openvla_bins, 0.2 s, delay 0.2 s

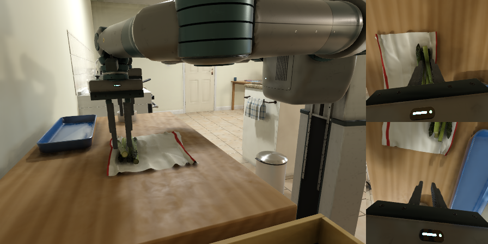R -218 -38 844, 2 97 25, -95 9 -28, 28. L -163 56 581, 6 99 14, -93 10 -35, 25. Base. Camera 235, -2 -97 -24

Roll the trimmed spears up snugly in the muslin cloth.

128 128 128 128 128 128 56 128 128 128 129 127 127 44 128 128 128
